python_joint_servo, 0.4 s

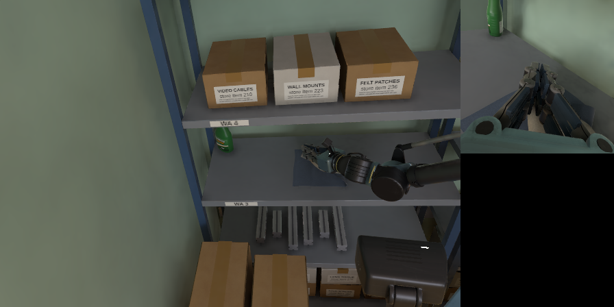R joints -105 12 125 -53 27 -125, 136 788 83, 11 96 -28, 99 -11 -1, 3. Camera -683 70 958, 43 66 -62, 77 -62 -12
arm.servo_j([-1.838, 0.213, 2.180, -0.917, 0.468, -2.177])
arm.gripper.move(0.003)

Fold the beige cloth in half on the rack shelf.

arm.servo_j([-1.833, 0.259, 2.204, -0.644, 0.470, -2.448])
arm.gripper.move(0.000)
